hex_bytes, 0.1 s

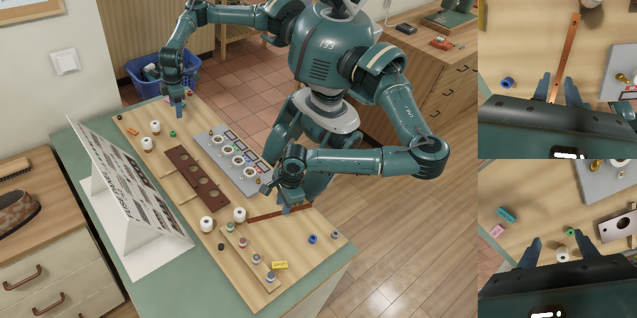R -192 767 971, 1 100 0, 42 0 -91, 65. L 175 814 582, 0 100 0, -33 0 94, 29. Base. Camera 873, 4 73 69, 100 -5 0

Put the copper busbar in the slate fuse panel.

7A0865862800800800A5C7FA8097FC800800800BD7800800800
